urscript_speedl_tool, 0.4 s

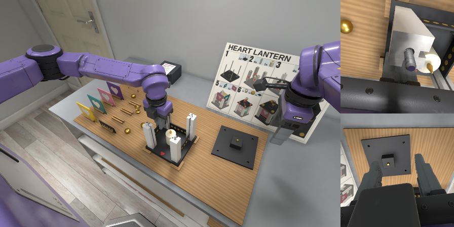R 284 389 284, 0 100 0, -38 0 -92, 55. L -62 493 410, 0 100 0, 84 0 -55, 3. Base. Camera 580, -4 73 69, 100 5 0

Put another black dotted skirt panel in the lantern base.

speedl(in_tool([0.000, 0.000, 0.000, 0.00, 0.00, 0.00]), a=5) # right
rq_move(105) # right
speedl(in_tool([-0.001, 0.000, 0.054, 0.00, 0.00, 0.00]), a=5) # left
rq_move(255) # left
set_base([0.000, 0.000, 0.000])
